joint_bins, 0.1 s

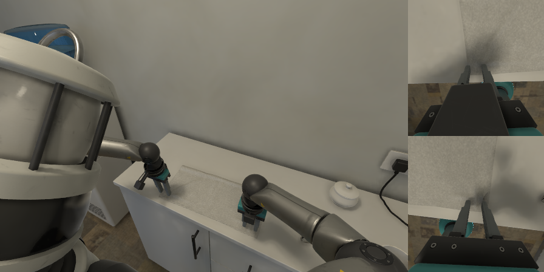R joints 84 46 -103 104 -106 70 60, 426 -153 22, 14 2 -99, 5 -100 -1, 26. L joints 85 52 -105 108 -107 70 -116, 412 194 23, 15 2 -99, 6 -100 -1, 27. Torso joints 213. Camera 18 -227 676, 70 41 -58, 48 -88 -4

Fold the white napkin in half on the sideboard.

131 126 131 125 131 130 125 58 131 122 131 131 129 133 136 70 128
